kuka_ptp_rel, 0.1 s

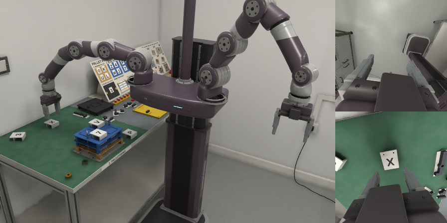R joints 77 77 6 54 0 44 12, 183 -702 78, 0 1 -100, -100 -3 0, 68. L joints 72 24 -2 118 0 41 -72, 173 527 324, 0 0 -100, 0 -100 0, 94. Torso joints 848. Base. Camera 1167 547 817, -80 -42 -43, -48 88 4

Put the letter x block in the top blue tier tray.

R: PTP_REL {A1 0.10, A2 2.10, A3 -0.39, A4 -1.86, A5 0.00, A6 0.16, A7 -0.10}
